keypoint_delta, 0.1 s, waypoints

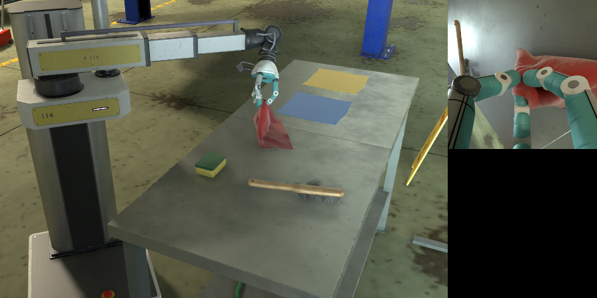R 127 670 1540, -15 74 -66, 45 64 62, 5, tips 0 -11 145, 9 4 144, -9 5 144. Camera 792, 0 48 88, 100 0 0

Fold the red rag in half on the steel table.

R496496505508494493503488485t500501499i500501499m503499499
